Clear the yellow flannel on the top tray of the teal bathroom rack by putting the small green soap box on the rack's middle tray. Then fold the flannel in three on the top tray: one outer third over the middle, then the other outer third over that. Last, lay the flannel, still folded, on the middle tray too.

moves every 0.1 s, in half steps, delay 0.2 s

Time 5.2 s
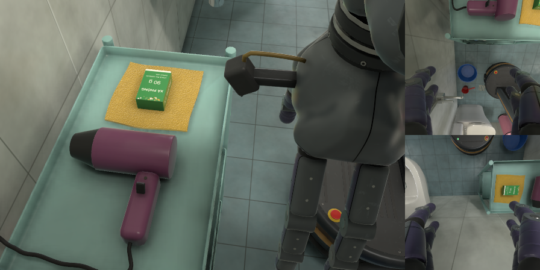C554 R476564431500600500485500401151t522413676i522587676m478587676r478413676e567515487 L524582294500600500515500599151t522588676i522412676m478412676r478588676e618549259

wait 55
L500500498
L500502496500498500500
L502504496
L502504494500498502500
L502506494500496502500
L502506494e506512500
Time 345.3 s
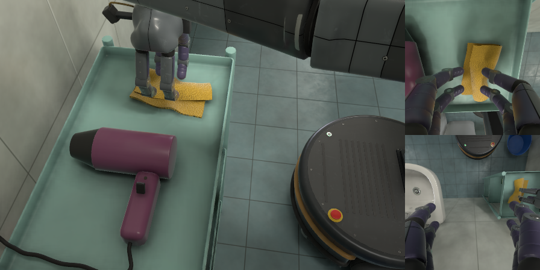C554 R491558449500600500485500401151t522413676i522587676m478587676r478413676e579514509 L479623372500600501522500598035t522528676i522473676m478472676r478527676e555542300

hold
hold
hold
hold
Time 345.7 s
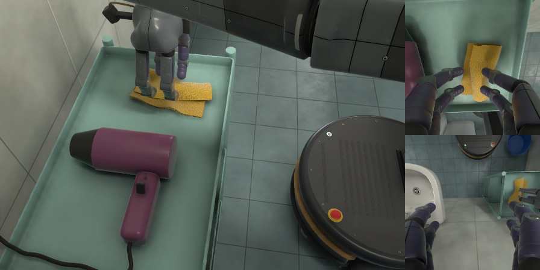C554 R491558449500600500485500401151t522413676i522587676m478587676r478413676e579514509 L479623372500600501522500598035t522528676i522473676m478472676r478527676e555542300

hold
hold
hold
hold
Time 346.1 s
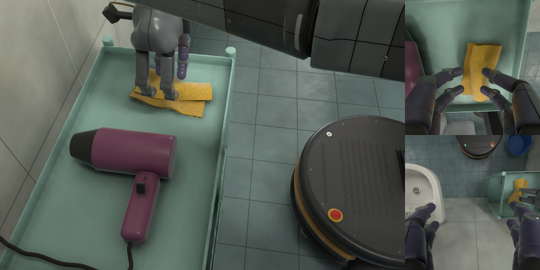C554 R491558449500600500485500401151t522413676i522587676m478587676r478413676e579514509 L479623372500600501522500598035t522528676i522473676m478472676r478527676e555542300

hold
hold
hold
hold
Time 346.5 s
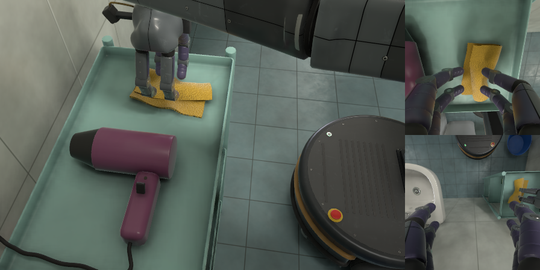C554 R491558449500600500485500401151t522413676i522587676m478587676r478413676e579514509 L479623372500600501522500598035t522528676i522473676m478472676r478527676e555542300

hold
hold
hold
hold
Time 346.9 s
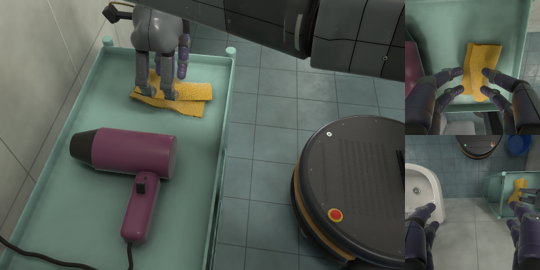C554 R491558449500600500485500401151t522413676i522587676m478587676r478413676e579514509 L479623372500600501522500598035t522528676i522473676m478472676r478527676e555542300

hold
hold
hold
hold
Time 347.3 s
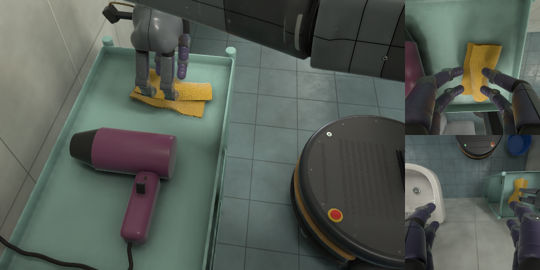C554 R491558449500600500485500401151t522413676i522587676m478587676r478413676e579514509 L479623372500600501522500598035t522528676i522473676m478472676r478527676e555542300

hold
hold
hold
hold
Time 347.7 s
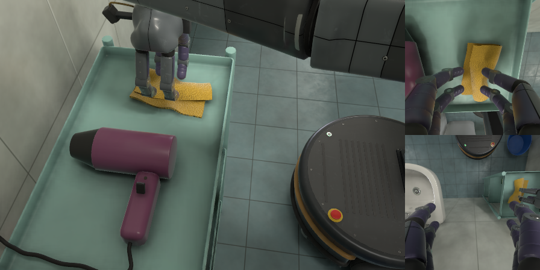C554 R491558449500600500485500401151t522413676i522587676m478587676r478413676e579514509 L479623372500600501522500598035t522528676i522473676m478472676r478527676e555542300

hold
hold
hold
hold
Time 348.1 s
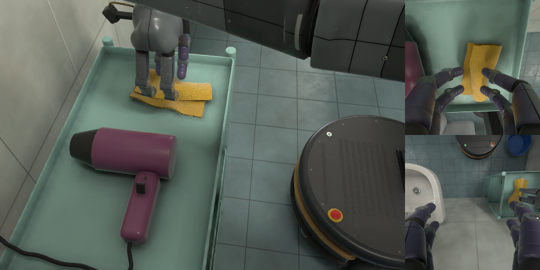C554 R491558449500600500485500401151t522413676i522587676m478587676r478413676e579514509 L479623372500600501522500598035t522528676i522473676m478472676r478527676e555542300

hold
hold
hold
hold
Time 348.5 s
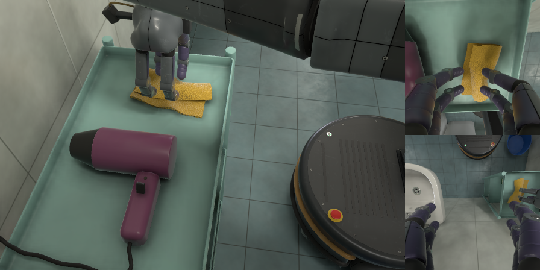C554 R491558449500600500485500401151t522413676i522587676m478587676r478413676e579514509 L479623372500600501522500598035t522528676i522473676m478472676r478527676e555542300

hold
hold
hold
hold
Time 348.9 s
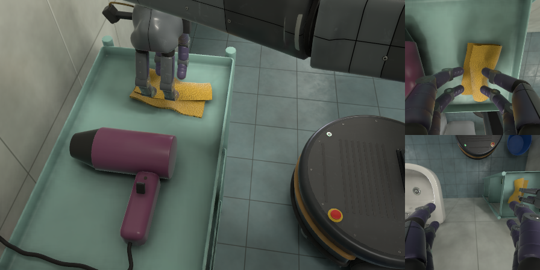C554 R491558449500600500485500401151t522413676i522587676m478587676r478413676e579514509 L479623372500600501522500598035t522528676i522473676m478472676r478527676e555542300

hold
hold
hold
hold
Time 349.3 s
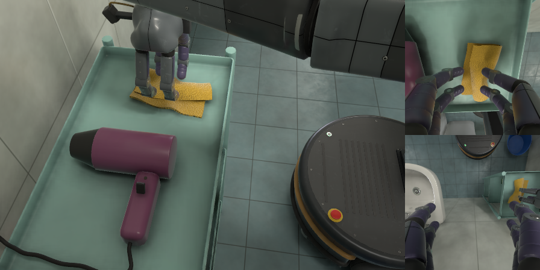C554 R491558449500600500485500401151t522413676i522587676m478587676r478413676e579514509 L479623372500600501522500598035t522528676i522473676m478472676r478527676e555542300

hold
hold
hold
hold
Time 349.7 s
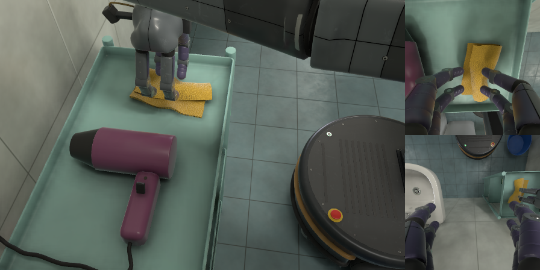C554 R491558449500600500485500401151t522413676i522587676m478587676r478413676e579514509 L479623372500600501522500598035t522528676i522473676m478472676r478527676e555542300

hold
hold
hold
hold
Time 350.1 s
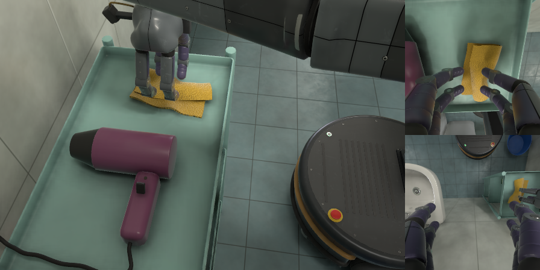C554 R491558449500600500485500401151t522413676i522587676m478587676r478413676e579514509 L479623372500600501522500598035t522528676i522473676m478472676r478527676e555542300

hold
hold
hold
hold
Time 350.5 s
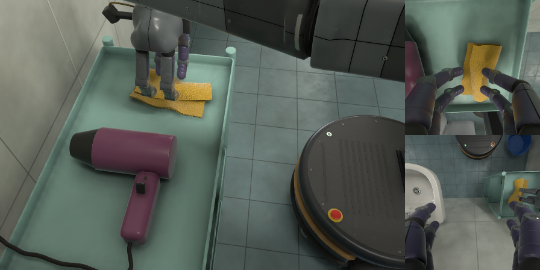C554 R491558449500600500485500401151t522413676i522587676m478587676r478413676e579514509 L479623372500600501522500598035t522528676i522473676m478472676r478527676e555542300

hold
hold
hold
hold
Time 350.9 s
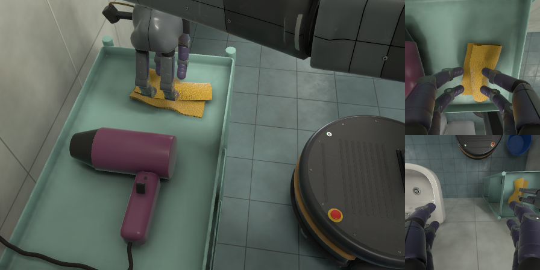C554 R491558449500600500485500401151t522413676i522587676m478587676r478413676e579514509 L479623372500600501522500598035t522528676i522473676m478472676r478527676e555542300

hold
hold
hold
hold
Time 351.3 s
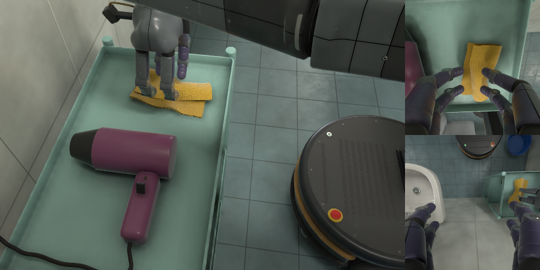C554 R491558449500600500485500401151t522413676i522587676m478587676r478413676e579514509 L479623372500600501522500598035t522528676i522473676m478472676r478527676e555542300

hold
hold
hold
hold
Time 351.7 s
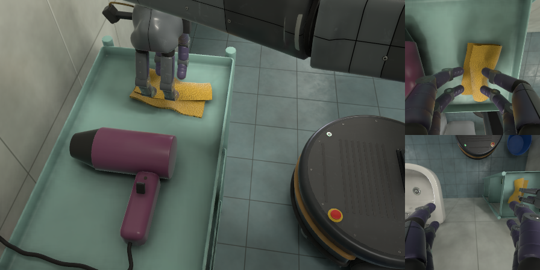C554 R491558449500600500485500401151t522413676i522587676m478587676r478413676e579514509 L479623372500600501522500598035t522528676i522473676m478472676r478527676e555542300

hold
hold
hold
hold
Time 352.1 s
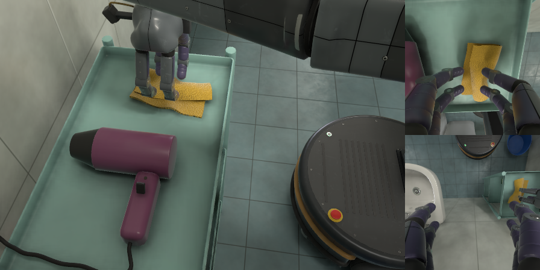C554 R491558449500600500485500401151t522413676i522587676m478587676r478413676e579514509 L479623372500600501522500598035t522528676i522473676m478472676r478527676e555542300

hold
hold
hold
hold
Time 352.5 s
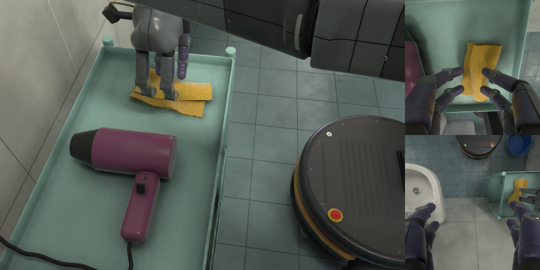C554 R491558449500600500485500401151t522413676i522587676m478587676r478413676e579514509 L479623372500600501522500598035t522528676i522473676m478472676r478527676e555542300

hold
hold
hold
hold
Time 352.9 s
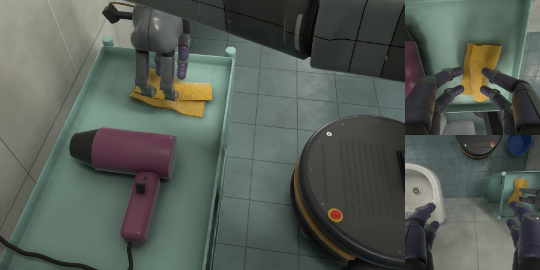C554 R491558449500600500485500401151t522413676i522587676m478587676r478413676e579514509 L479623372500600501522500598035t522528676i522473676m478472676r478527676e555542300

hold
hold
hold
hold
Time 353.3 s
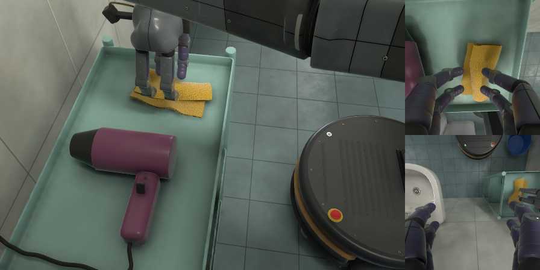C554 R491558449500600500485500401151t522413676i522587676m478587676r478413676e579514509 L479623372500600501522500598035t522528676i522473676m478472676r478527676e555542300

hold
hold
hold
hold
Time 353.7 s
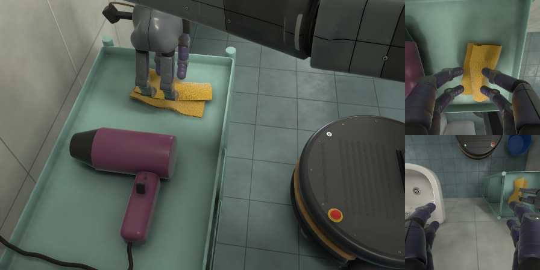C554 R491558449500600500485500401151t522413676i522587676m478587676r478413676e579514509 L479623372500600501522500598035t522528676i522473676m478472676r478527676e555542300

hold
hold
hold
hold
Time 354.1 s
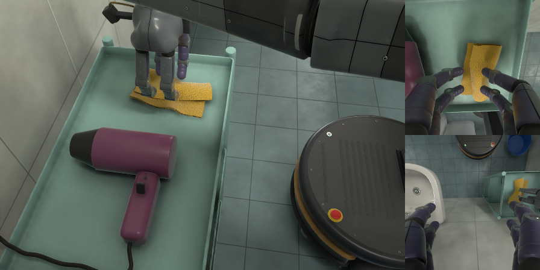C554 R491558449500600500485500401151t522413676i522587676m478587676r478413676e579514509 L479623372500600501522500598035t522528676i522473676m478472676r478527676e555542300

hold
hold
hold
hold
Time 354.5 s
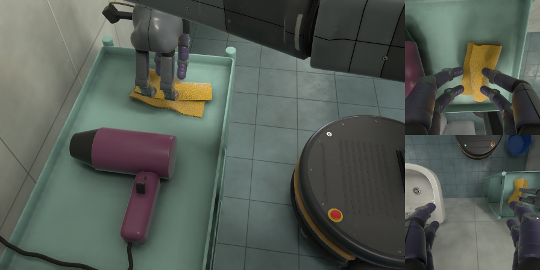C554 R491558449500600500485500401151t522413676i522587676m478587676r478413676e579514509 L479623372500600501522500598035t522528676i522473676m478472676r478527676e555542300

hold
hold
hold
hold
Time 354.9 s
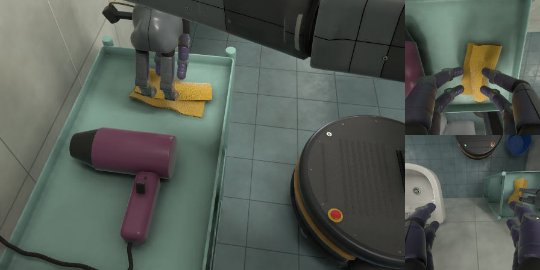C554 R491558449500600500485500401151t522413676i522587676m478587676r478413676e579514509 L479623372500600501522500598035t522528676i522473676m478472676r478527676e555542300

hold
hold
hold
hold
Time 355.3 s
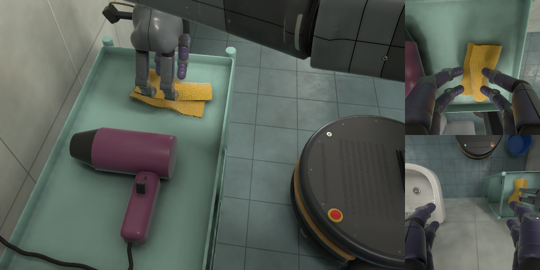C554 R491558449500600500485500401151t522413676i522587676m478587676r478413676e579514509 L479623372500600501522500598035t522528676i522473676m478472676r478527676e555542300

L500500500506502504500t500499500i500502500m500502500r500498500
L498500498514506508500t500496499i500507498m500507498r500494498
L498500496520508510500t500496500i500505500m500505500r500495500
L498500498520508510500t500496500i500504500m500504500
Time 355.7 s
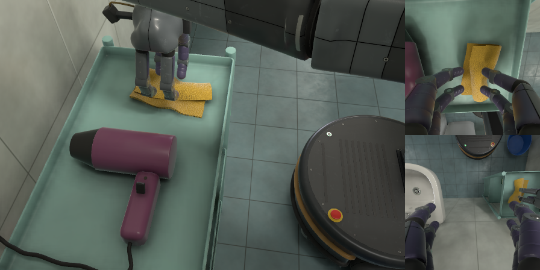C554 R491559449500600500485500401151t522413676i522587676m478587676r478413676e579514509 L479623373499600502522498597035t522527676i522473676m478473676r478527676e555542299

L498500498520508510500t500497501i500503501m500503501r500498501
L498502498520510510500t500496500i500504500m500504500r500496500
L496504498520510510500t500496500i500504500m500504500r500496500
L496506498518508508500t500495500i500504500m500504500r500496500
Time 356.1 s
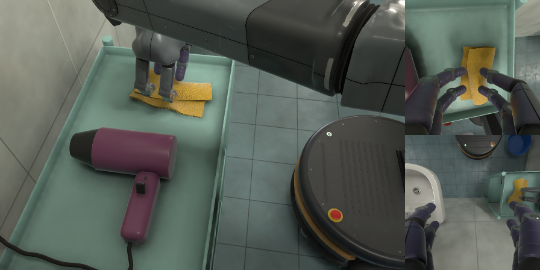C554 R491558449500600500485500401151t522413676i522587676m478587676r478413676e579514509 L478624372493598517529486595025t522523676i522478676m478478676r478522676e561545291

L500512498512504504500t500499500i500501500m500501500r500499500
L500518500504502502500t500496499i500506498m500506498r500494498
L500524500t500499500i500501500m500501500r500499500
L500522500t500496499i500505499m500505499r500495499
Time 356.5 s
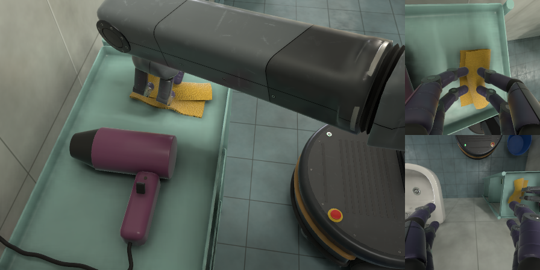C554 R491558449500600500485500401151t522413676i522587676m478587676r478413676e579514509 L477625372489595529535476591016t522518676i522483676m478482676r478518676e565548286

L500518498t500499501i500499501m500499501r500500501
L500512498t500499500i500502500m500502500r500498500
L500510500498500502500t500501501i500498501m500498501r500502501
L500508502496498502500m500499501r500501501
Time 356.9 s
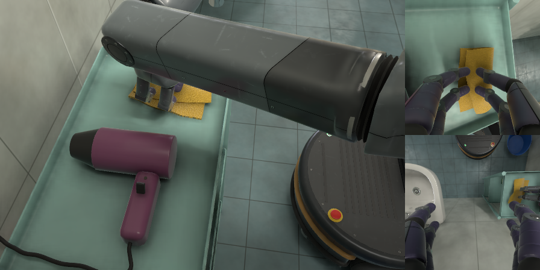C554 R491558449500600500485500401151t522413676i522587676m478587676r478413676e579514509 L477630372489595529536476590009t522515675i522486675m478486675r478514675e565550286

L502506504492498502500
L502504504488498504500
L502504504486498504500m500498501
L500504504486496504500t500502500i500497500m500495501r500503500
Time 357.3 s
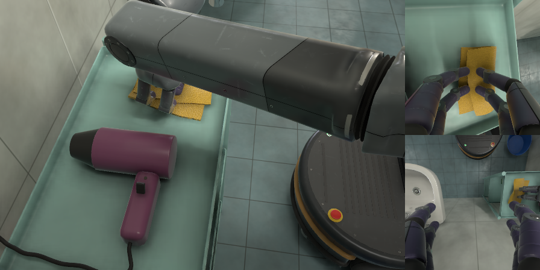C554 R491558449500600500485500401151t522413676i522587676m478587676r478413676e579514509 L477631372487596526535480591012t522516676i522485676m478486675r478516676e564549287

L500504502490496502500m500494501
L500504500496496502500t500504500i500496500m500492501r500505500
L500504498498496502500t500504500i500496500m500491501r500507500
L500504498498494500500m500490501r500508500
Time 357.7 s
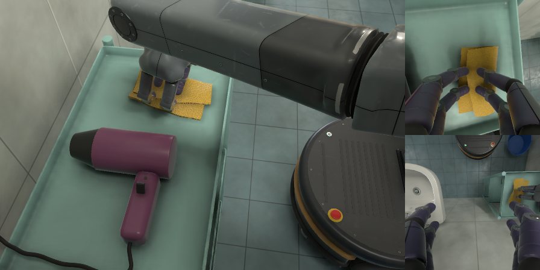C554 R491558449500600500485500401151t522413676i522587676m478587676r478413676e579514509 L477631373484597517533489594015t522517676i522483676m478484675r478516676e562548289

L498504498498494500500t500504500i500496500m500489501r500510501
L498502498498496500500t500504500i500496500m500489501r500510501
L500502498498496500500t500505500i500495500m500487502r500511501
L500502498498496502500t500504500i500495500m500488502r500510501
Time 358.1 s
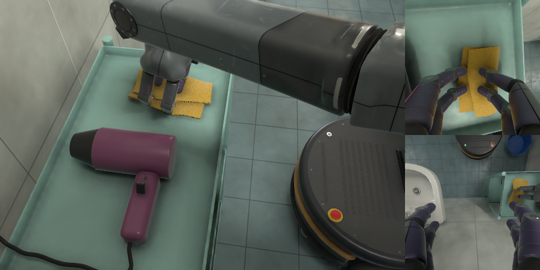C554 R491558449500600500485500401151t522413676i522587676m478587676r478413676e579514509 L477632373483597515530490595023t522522676i522479676m478479675r478522675e562547289

L498502498498496502500t500504500i500495500m500487501r500510501
L498504498498496500500t500504500i500495500m500487501r500508501
L498504498498496500500t500505500i500495500m500488501r500508501
L498504498498494500500t500505500i500495500m500489501r500507500
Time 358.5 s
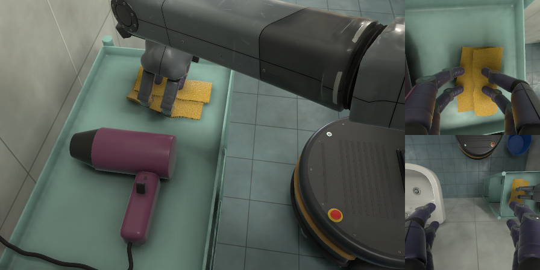C554 R491558449500600500485500401151t522413676i522587676m478587676r478413676e579514509 L477631372482597513527492596035t522527676i522473676m478470676r478532676e562547290

L498504496498494500500t500505500i500495500m500489501r500507500
L498504496496496500500t500505500i500495500m500488501r500507500
L500504496496496500500t500504500i500496500m500488501r500507500
L500504498498496502500t500504500i500496500m500488501r500507500
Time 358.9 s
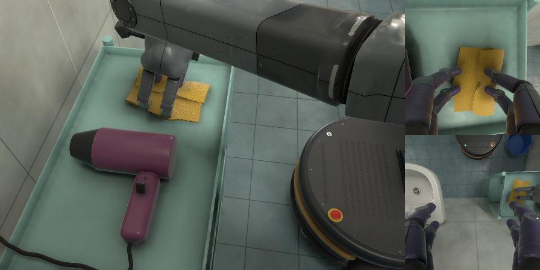C554 R491558449500600500485500401151t522413676i522587676m478587676r478413676e579514509 L476632372482598511524493597046t522533676i522467676m478464675r478537676e561546291

Li500497500m500491501
L500500498500498500500
L500492498498498494500m500494501r500504501
L502480500494500490500m500496501r500502501
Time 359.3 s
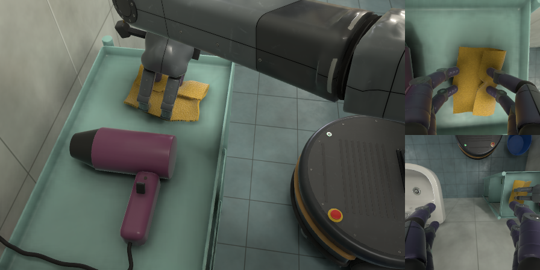C554 R491558449500600500485500401151t522413676i522587676m478587676r478413676e579514509 L476632372480598509521495598056t522538676i522463676m478458676r478541675e561546291

L502474502494500490500t500498500i500502500m500498500r500502501
L502470500494498488500t500495499i500507499m500508499r500493499
L504470500494500488500t500501500i500499500m500503499r500497500
L504474500494500490500t500502500m500505499r500495500e486484518
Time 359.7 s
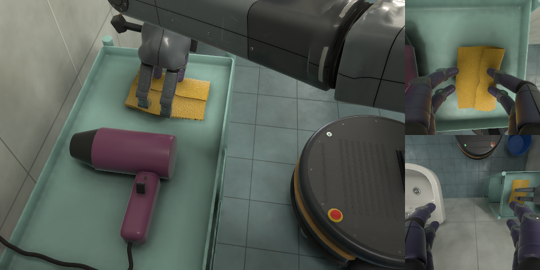C554 R491559449500600500485500401151t522413676i522587676m478587676r478413676e579514509 L476628372486599506520497598057t522538676i522462676m478452677r478545676e559545293

L504486500496500494500t500499500i500501500m500501500r500499500e492484512
Lt500501500i500498500m500505500r500498500e496496504
Lm500504500
hold
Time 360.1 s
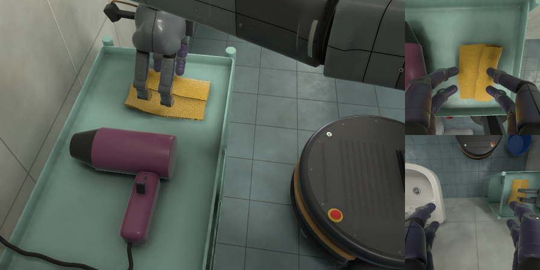C554 R491558449500600500485500401151t522413676i522587676m478587676r478413676e579514509 L477623372493600502520499598055t522537676i522463676m478457676r478540676e557541297

hold
L504500500502500502500t500499500i500501500
L510502498504500504500t500496499i500505499m500505499r500495499
L514504498506500506500t500497500i500503500m500503500r500497500
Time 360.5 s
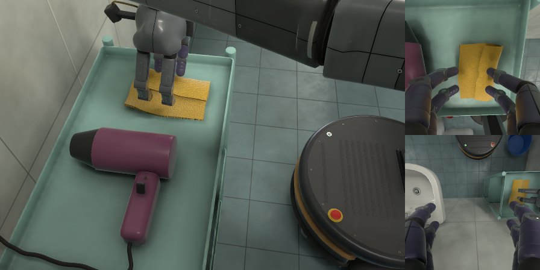C554 R491559449500600500485500401151t522413676i522587676m478587676r478413676e579513509 L478623372493600502520500598057t522538676i522462676m478461676r478539676e557542296

L516504498508500506500t500495500i500505500m500505500r500495500
L516504498508500506500i500504501m500504501r500496501
L514504498508502506500t500495500i500504500m500504500r500495500
L514504498506502506500t500495500i500505500m500505500r500495500
